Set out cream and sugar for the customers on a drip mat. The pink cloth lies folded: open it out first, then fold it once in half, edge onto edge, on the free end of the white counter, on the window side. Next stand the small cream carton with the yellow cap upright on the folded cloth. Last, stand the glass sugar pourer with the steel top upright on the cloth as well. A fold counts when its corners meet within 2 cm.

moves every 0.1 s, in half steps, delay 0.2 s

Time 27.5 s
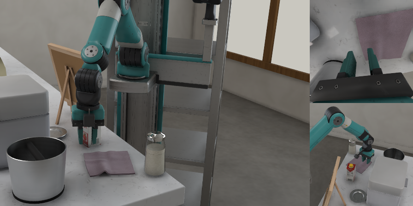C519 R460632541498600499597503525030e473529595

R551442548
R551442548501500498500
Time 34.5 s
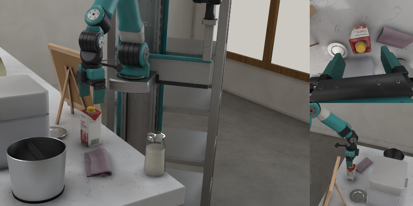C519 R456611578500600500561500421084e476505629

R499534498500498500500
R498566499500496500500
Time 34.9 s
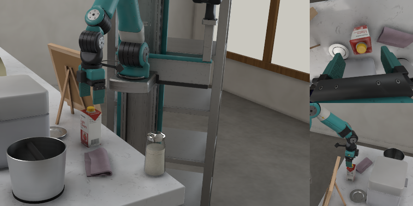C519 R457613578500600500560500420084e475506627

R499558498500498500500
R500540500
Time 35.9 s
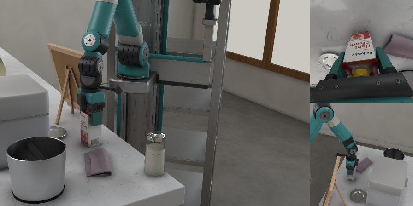C519 R456631578500600500562500422055e470514614

R502498499500500500493
R502496499500500500504
R500484500
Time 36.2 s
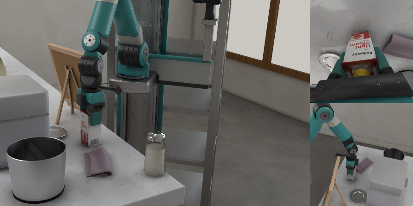C519 R456631578500600500562500422055e470514614

R500468500
R500462500
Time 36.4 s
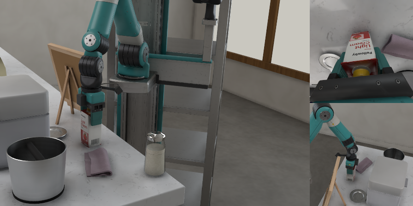C519 R456631578500600501562500422055e470514614

R500462500
R500476500
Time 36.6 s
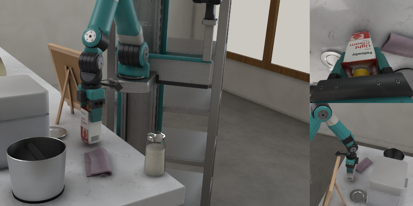C519 R456627578500600500562500422055e471512616

R500488500
hold
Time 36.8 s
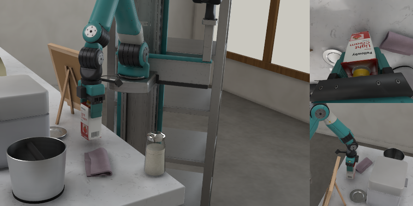C519 R456624577500600500562500422055e472510619

R500498500
R502498493500502500500
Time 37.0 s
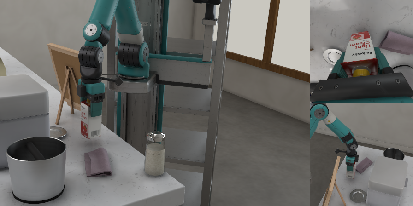C519 R456623578500600500562500422055e472510620

R511498466500516500500
R522496433500530500500
R528498419500536500500
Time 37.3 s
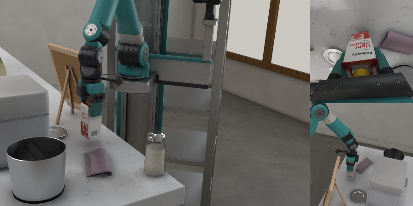C519 R456623577500600500562500421055e472510620

R528496417498538501500
R528496417498540501500
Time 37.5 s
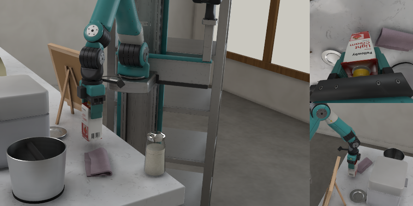C519 R459623570500600501553501415055e473512616

R527498419498538501500
R517512445498526501500
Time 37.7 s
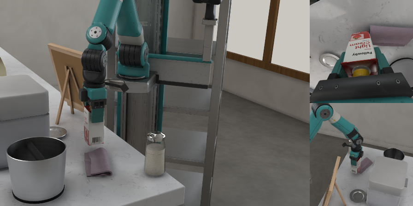C519 R462623561500600501540501408055e475514611

R511526468499514498500
R505528488499506498500
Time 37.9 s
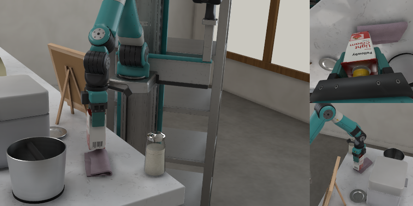C519 R464623553500600500527501404055e476518607

R501522496
R500512500
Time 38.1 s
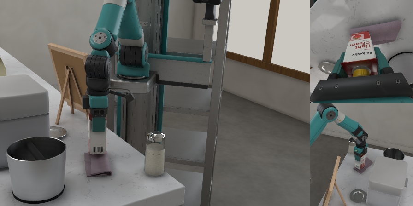C519 R466626549500600500521500402055e476521603

R499508502500500500525
hold
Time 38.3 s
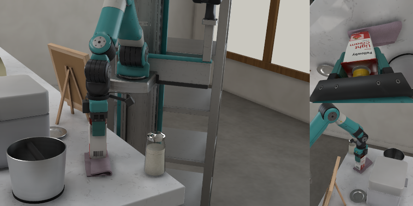C519 R466628548500600500520500402055e476522601

R500502500
hold
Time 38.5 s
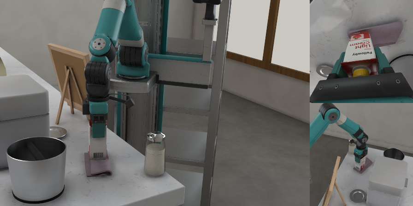C519 R466629548500600500520500402067e476522601

hold
hold
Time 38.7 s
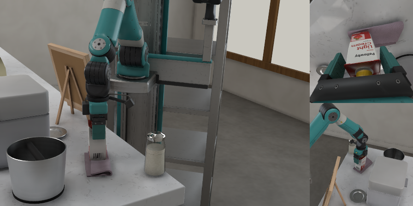C519 R466629548500600500520500402080e476523601

R500456500
R502416499500498500500
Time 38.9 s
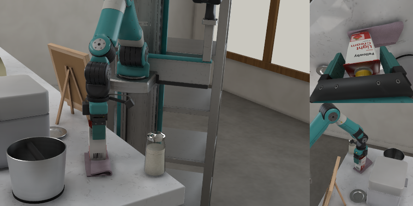C519 R466629548500600500520500402080e476523601

R512404497500494500500
R526424490500486500500
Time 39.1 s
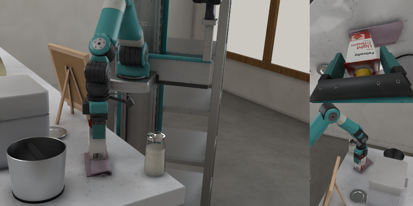C519 R466626548500600500520500402080e476521603

R556454479500464500500
R584484467501444502503
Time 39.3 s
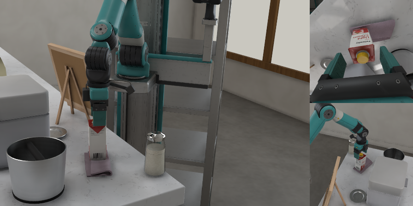C519 R467616548500600500521500402080e478517608

R603500460502434501500
R607502460502432499500
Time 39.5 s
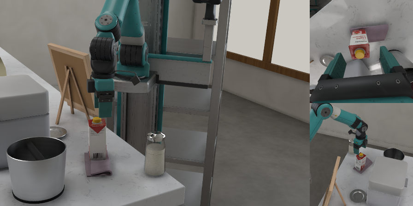C519 R472610546500600499533499405080e480515609

R605504461499434498500
R607502460499434498500
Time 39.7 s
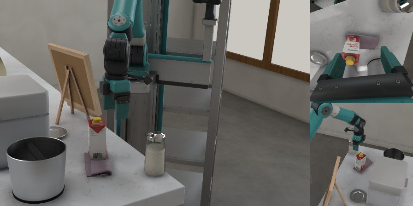C519 R483610542499600500555500416083e486517607

R607502459500432500500
R597504461500438500500
